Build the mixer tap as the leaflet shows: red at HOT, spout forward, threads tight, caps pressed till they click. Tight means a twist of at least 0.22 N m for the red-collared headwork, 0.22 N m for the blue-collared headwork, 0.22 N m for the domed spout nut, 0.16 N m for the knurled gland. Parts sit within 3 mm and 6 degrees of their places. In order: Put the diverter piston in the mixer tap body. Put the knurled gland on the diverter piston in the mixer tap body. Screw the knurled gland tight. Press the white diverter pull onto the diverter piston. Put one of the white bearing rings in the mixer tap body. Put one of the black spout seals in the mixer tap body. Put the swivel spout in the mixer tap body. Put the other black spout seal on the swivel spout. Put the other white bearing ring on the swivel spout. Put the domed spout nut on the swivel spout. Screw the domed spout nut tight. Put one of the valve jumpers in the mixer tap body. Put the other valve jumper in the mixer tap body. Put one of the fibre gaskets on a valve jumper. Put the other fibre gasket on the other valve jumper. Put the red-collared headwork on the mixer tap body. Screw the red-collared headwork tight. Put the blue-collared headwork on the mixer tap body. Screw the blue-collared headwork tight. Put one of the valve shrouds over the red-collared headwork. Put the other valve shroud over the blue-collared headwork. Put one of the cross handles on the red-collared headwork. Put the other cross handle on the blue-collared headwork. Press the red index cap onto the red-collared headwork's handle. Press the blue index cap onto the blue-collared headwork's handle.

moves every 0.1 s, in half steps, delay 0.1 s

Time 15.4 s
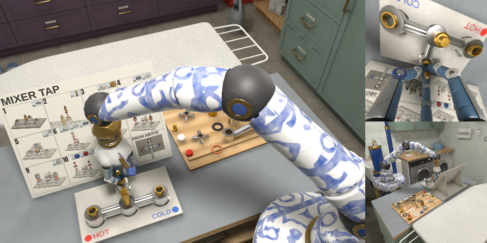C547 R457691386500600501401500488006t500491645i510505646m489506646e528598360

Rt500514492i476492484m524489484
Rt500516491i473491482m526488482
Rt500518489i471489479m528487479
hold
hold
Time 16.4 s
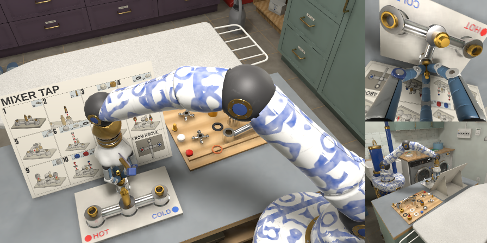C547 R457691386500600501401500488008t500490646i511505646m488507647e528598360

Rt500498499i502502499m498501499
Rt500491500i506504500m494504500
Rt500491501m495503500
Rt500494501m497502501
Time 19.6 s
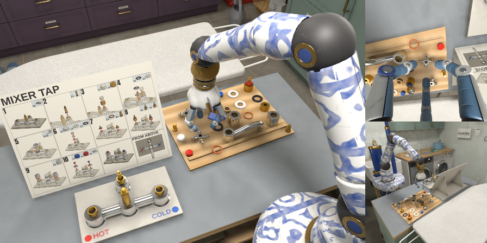C547 R518684426500600500406500534044t500470647i525515646m474515647e559580370

R586510561502520499500
R586512561500520500500
R589512561500520500500
R588514560502520499500
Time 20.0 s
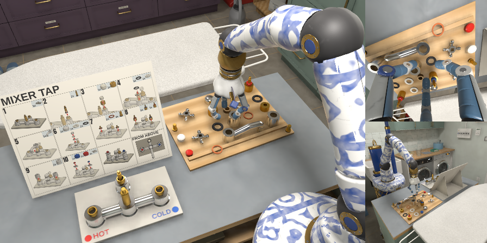C547 R536686439500600500412500547044t500470647i525515646m474515647e564581376

R588514560502520499500
R586516561500520500500
R585518559500518500500
R579520554502518499500
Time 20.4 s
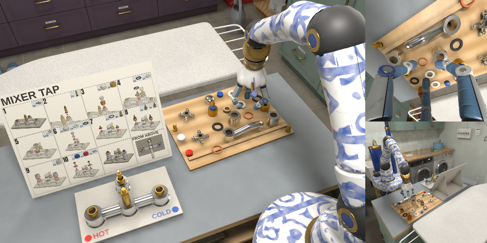C547 R555689451500600500420500560044t500470647i525515646m474515647e569585384

R569522547502516499500
R550524535502512499500
R531522522
R514514509503504500500
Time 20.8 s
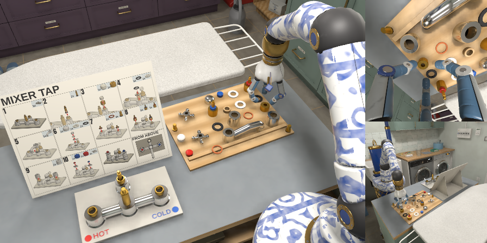C547 R569694461500600499427501568044t500470647i525515646m474515647e574590392

hold
R502500499500500500500
hold
hold
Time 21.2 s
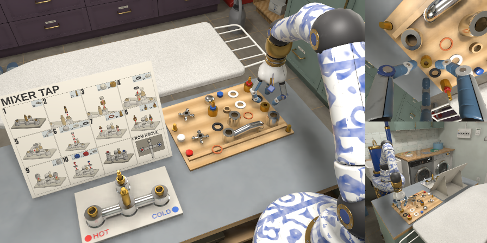C547 R571696462500600500428500569044t500470647i525515646m474515647e575591393

hold
hold
R500512500
R499526498
R499534498
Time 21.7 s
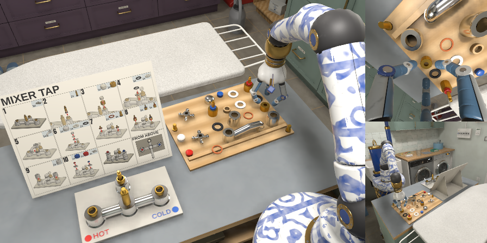C547 R571698462500600500428500569044t500470647i525515646m474515647e574592393

R500534500
R500528500
R500522500
R500510500
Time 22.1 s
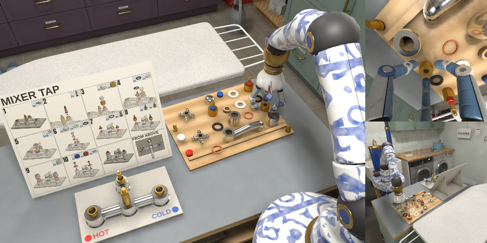C547 R571704462500600500428500569044t500470647i525515646m474515647e574595396

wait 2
Rt500503500i498499500m503498500
Rt500505500i496498500m505497500
Rt500505500
Rt500505500i496498500m505497500
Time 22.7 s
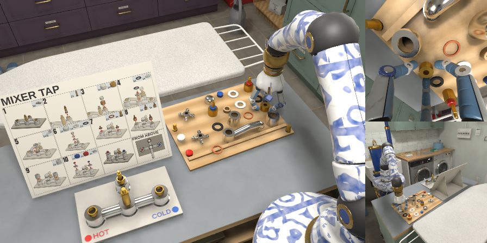C547 R571705462500600500428500569039t500473647i524514646m476514647e574595396

Rt500505500i496498500m505497500
Rt500505500i496498500m505497500
Rt500501500i496498500m502498500
Rt500501500i499499500m503498499
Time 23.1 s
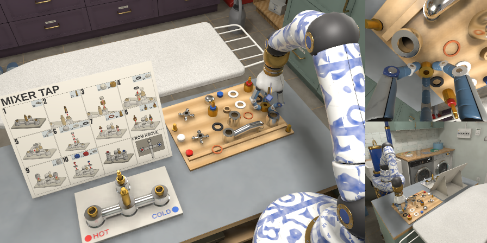C547 R571705462500600500428500569029t500478647i520512647m481511648e574595396

Rt500510496i489493495m513492494
Rt500518491i480488488m523487486
Rt500523487i473485482m528484480
R500498500t500522488m527484481
R500496500t500516493i480489489m520487488
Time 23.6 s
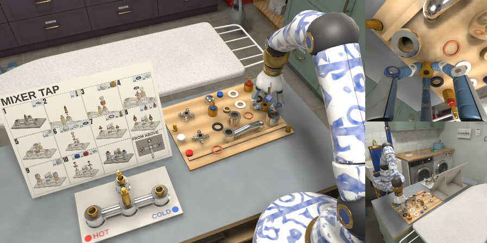C547 R571705462500600500428500569025t500480646i518510646m483510646e574595396

R500490500t500515494i481490490m519488489
R500486500
R500480500t500515493
R500474500
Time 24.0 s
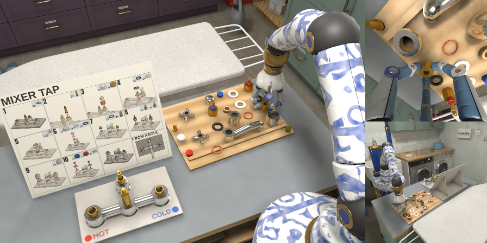C547 R571704462500600500428500569025t500479647i518510646m483510646e574594396

R502474499t500518491i479488488m522487487
R502478499t500520489i476487485m524485484
R500484500t500522488i474485483m526484482
R500488500
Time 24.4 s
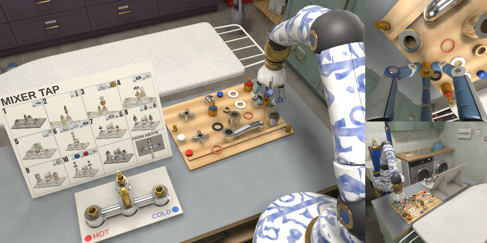C547 R571699462500600500428500569025t500480646i518510646m483510646e574592394

hold
Rt500521489
hold
hold
R487488492500490500500
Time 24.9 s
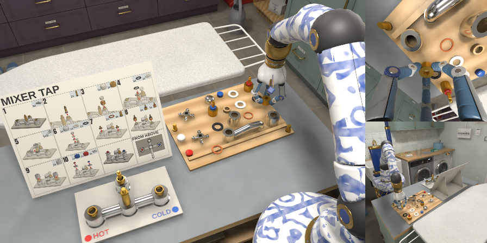C547 R571697462500600500428500569025t500480646i518511646m483510646e575592393

R471476481500478500500
R451472467500462500500e483474470
R435472455500448500500
R421476446500440500500
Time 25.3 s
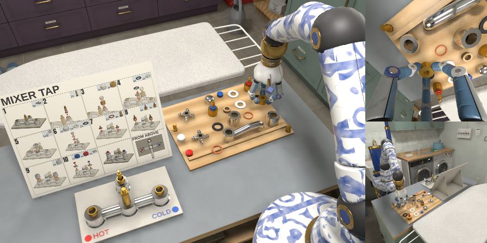C547 R565694458500600500418500557025t500480646i518511646m483510646e573588390

R415478441500434500500
R412480438499432498500
R411482439499430498500
R411484439498430501500
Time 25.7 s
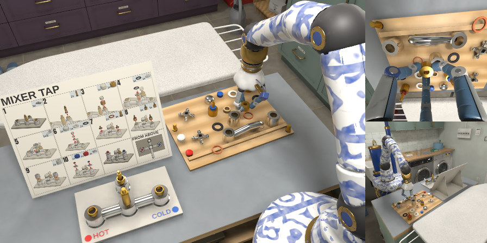C547 R548689447501600501401501514025t500480646i518510646m483510646e570583382

R411484439498432501500
R414484439497432500500
R412486440500432500500
R412486440500432500500
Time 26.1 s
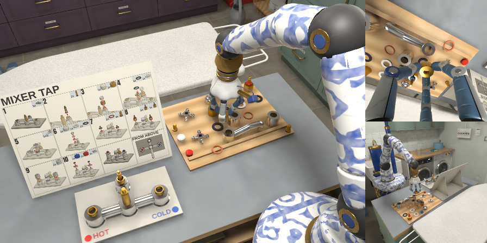C547 R530686434501600500407501465025t500480646i518510646m483510646e566580376

R414486439500432500500
R411486439498430501500
R411488439498432501500
R411488439498432501500
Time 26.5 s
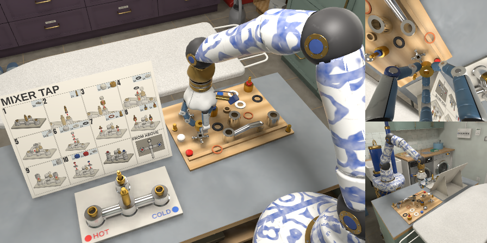C547 R511683422501600501435501424025t500480646i518510646m483510646e562580374

R411490439500430500500
R414490439500432500500
R412490440500432500500
R412490440500432503500
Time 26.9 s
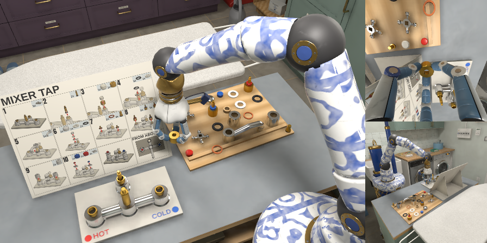C547 R492681409501600501480501402025t500480646i518510646m483510646e555583373

R411492439500432503500e454526494
R412494438500432500500
R414496439500432500500
R419500443500436503500
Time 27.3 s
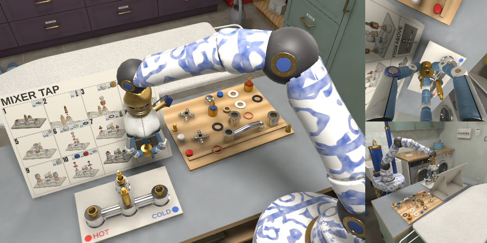C547 R473679397501600501530500405025t500480646i518510646m483510646e545589372

R429506450500444503500
R450516465501460502500
R470528480500476500500i473485483m527486483
R486534491
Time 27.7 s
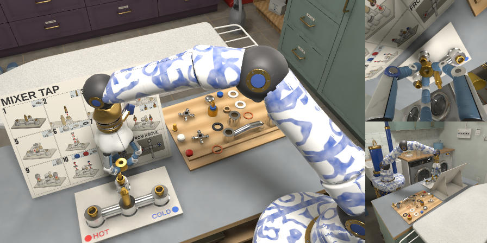C547 R459681387501600501565500424025t500480646i518511646m482509646e535597372

R496532498500496503500
R500520500
R501506502
hold
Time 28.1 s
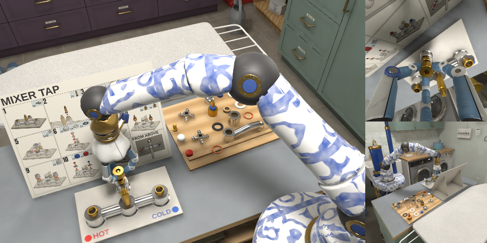C547 R457687386500600501569500428025t500480646i518511646m483509646e533600373

hold
Ri473485482m528487482
hold
hold
R500504500
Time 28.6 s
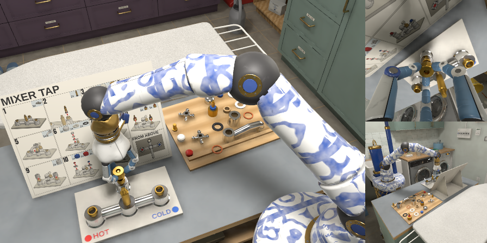C547 R457687386500600501569500427025t500480646i518511646m483510646e533600373

R500508500
R500508500
R500506500
R502506499500494500500
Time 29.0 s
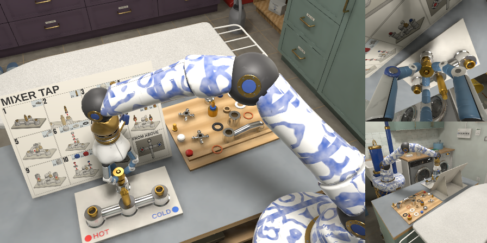C547 R457688386500600501569500427025t500480646i518511646m483510646e533600373

R500504497500490500500
R500502500500504500500
R498502501500520500500
R500502500500504500500
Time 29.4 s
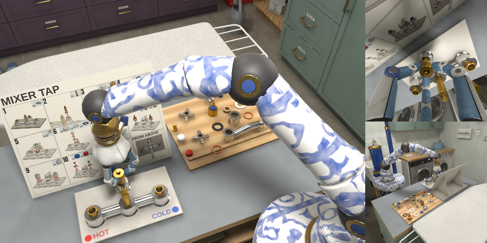C547 R457690386500600501570500429025t500480646i518511646m483510646e532601373

R503500498500482500500
R503502500500488500500
R501504502500506500500
R500506503
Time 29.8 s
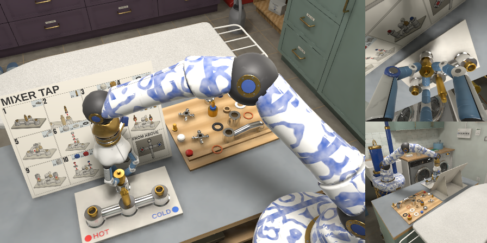C547 R457690386500600501572500430025t500480646i518511646m483510646e532601373

R501506502
R500504500500494500500
R500502497500490500500
R500502497500504500500
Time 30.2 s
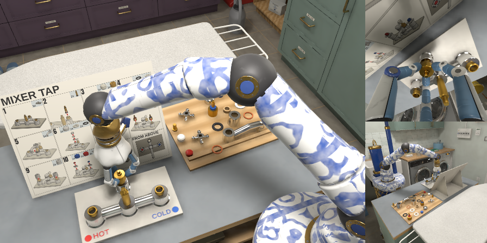C547 R457691386500600501570500428025t500480646i518511646m483510646e532602373

R500502497500520500500
R502500499500504500500
R503498500500484500500
R501500502500496500500
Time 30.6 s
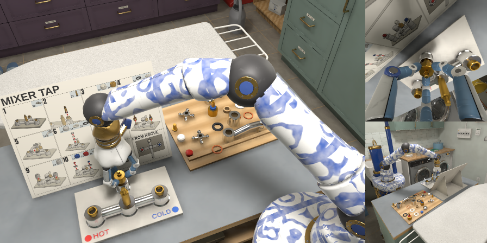C547 R457692386500600501567500426025t500480646i518511646m483510646e532602373

R500500503500516500500
R498500501500504500500m528487483
R497498500500484500500
R499500498500496500500
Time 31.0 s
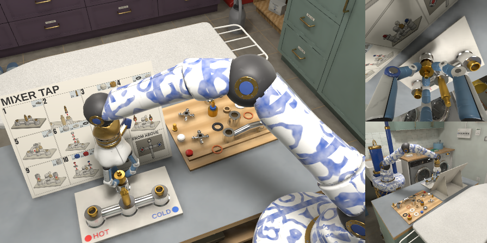C547 R457692386500600501567500426025t500480646i518511646m483510646e532602373

R500500497500516500500
R502502499500512500500
R502502499500496500500
R501502502500490500500
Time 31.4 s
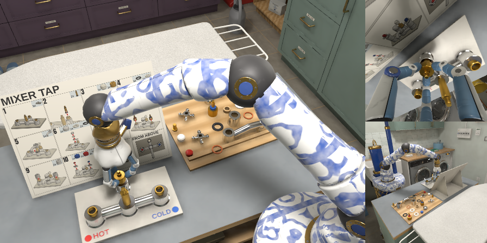C547 R457692386501600501565500424025t500481646i519511646m483510646e532602373

R500500500
hold
hold
hold
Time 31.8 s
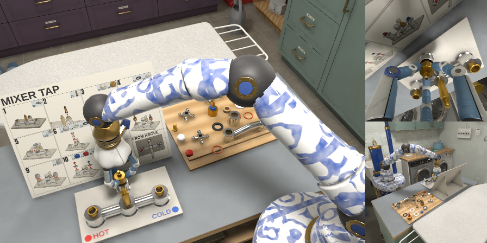C547 R457693386501600501569500427025t500481646i519511646m483511646e532602373

R500504500
R500510500
hold
R502502499
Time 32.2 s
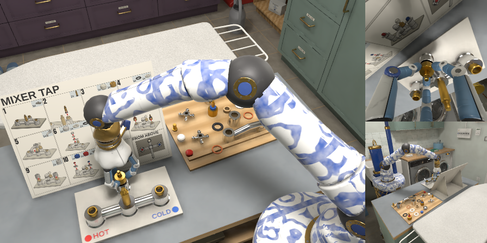C547 R457694386501600501569500427025t500481646i519511646m483511646e531603374

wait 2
R502502499500516500500
R500502500500534500500
R500502500500554500500
R500502500500570500500
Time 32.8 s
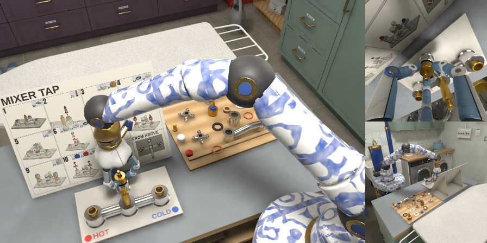C547 R457694386500600501560500420025t500481646i519510646m484511646e531602373

R500502500500588500500i471487481m526485483
R500502500500600500500
R500502500499606498500
R500502500499606498500
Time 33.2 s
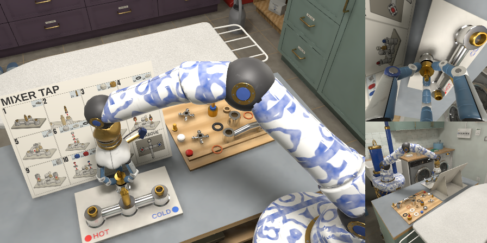C547 R457694386500600501505501400025t500481646i519510646m484511646e530601369

R500502500500608500500
R500502500500606500500
R500502500500606500500
R500502500500606500500
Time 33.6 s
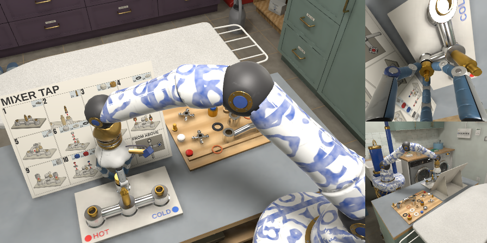C547 R457694386500600500434501425025t500480646i519511646m484511646e528600365

R500502500500606500500
R500502500500608500500
R500502500500606500500
R500502500500606500500e488502469
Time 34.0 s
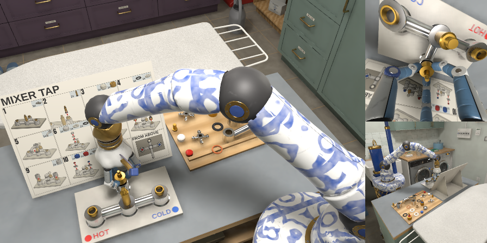C547 R457694386500600501400500491025t500480646i519511646m484511646e527599360

R500502500500606500500
R500502500500606500500
R500502500500606500500
R500502500500606500500
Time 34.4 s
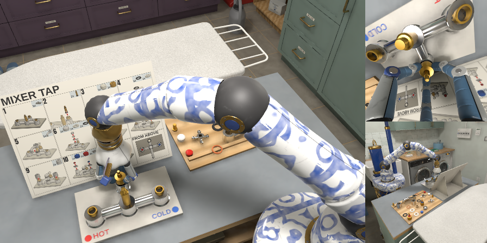C547 R457694386501600501422500563025t500481646i519511646m484511646e525599354

R500502500500608500500
R500502500500606500500
R500502500500606500500
R500502500501606502500
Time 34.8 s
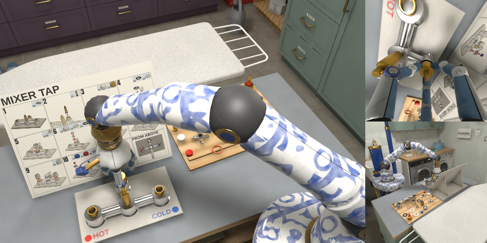C547 R457694385501600500487500599025t500480646i519511646m483511646e523600350

R500502500501606502500
R501502502500606500500
R501502502500606500500
R500502500500608500500
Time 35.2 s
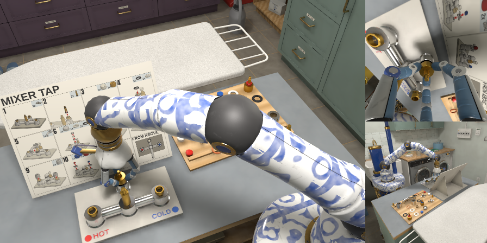C547 R457694385500600500559500581025t500480646i519511646m484511646e521601345

R500502500500606500500
R500502500500600500500e487514472
R500502500500564500500
hold
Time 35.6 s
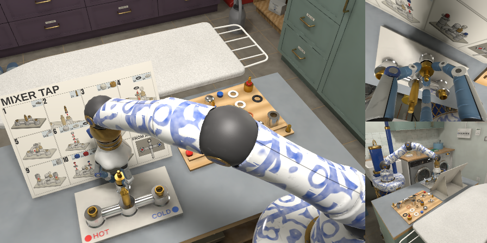C547 R457694385500600500598500518025t500480646i518511646m483511646e519603341

R503502500502504499500
hold
hold
R503502500500496500500t501515493i477490488m520488489
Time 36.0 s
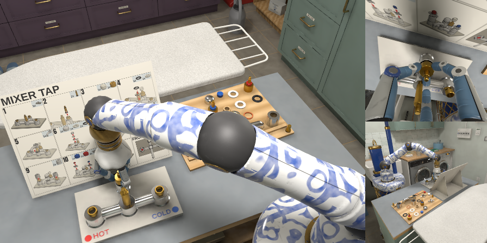C547 R457694385500600500600500507025t500480646i519511646m484510646e518604339

R503502500500492500500t500505498i492496497m507496497
R503502500500488500500t500499500i501500500m500501500
R500502500500484500500t500499500i501501500m500501500
R500502500500474500500t500499500i501501500m499502500
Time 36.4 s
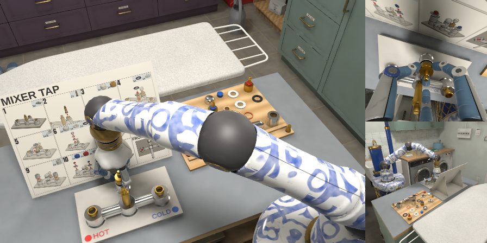C547 R457694385500600500599500512027t500479646i519511646m482510647e518603340

R500502500500462500500t500499500i502501500m499502500
R501500502500434500500t500495500i504502500m495503500
R501500502500408500500t500494500i505502500m494503500
R501498502500398500500t500496500i503501500m496502500
